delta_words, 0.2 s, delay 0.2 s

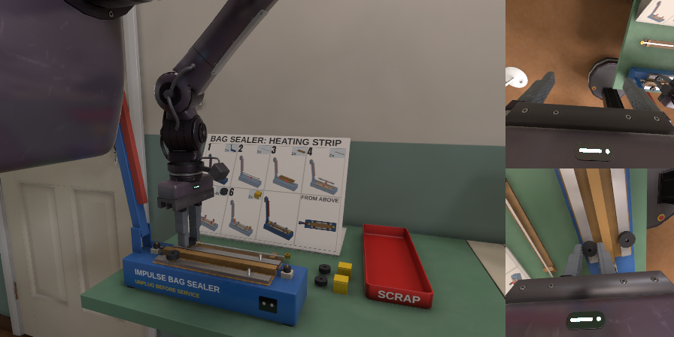R -127 253 601, 0 100 0, -51 1 -86, 23. L -388 -5 804, 0 100 0, 94 0 -34, 110. Base. Camera 341, 0 18 98, 100 0 0

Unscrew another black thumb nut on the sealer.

R right 0 tipaway 0 open 15 L right 0 tipaway 0 B500500500
